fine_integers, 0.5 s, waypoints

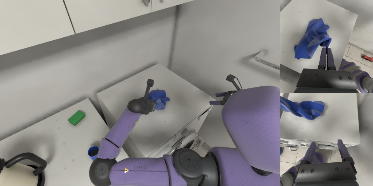R 418 -28 171, 44 63 -64, 82 -57 0, 60. L 345 279 185, 70 -32 -64, -42 -91 0, 3. Camera -95 271 707, 69 11 -72, 13 -99 -3
41832,-2838,17124,-22533,-11763,-10553,6000,34453,27861,18518,26312,-5778,12283,275

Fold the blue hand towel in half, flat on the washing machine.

41850,-2823,17124,-22531,-11765,-10552,6000,37654,20304,28362,27135,-2267,14143,0
